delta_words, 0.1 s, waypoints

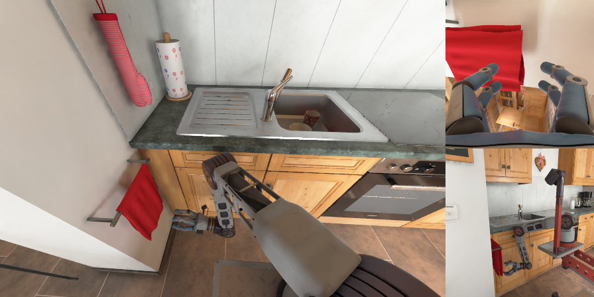R -219 739 287, -97 -23 6, -23 97 2, 70, tips 18 -43 147, 18 43 147, -18 43 147, -18 -43 147. Base. Camera 1260, 0 69 72, 100 0 0

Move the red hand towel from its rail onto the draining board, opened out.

R left 32 up 23 near 5 tipright 1 open 1t500500499i500500500m500501500r500500499 B500500500
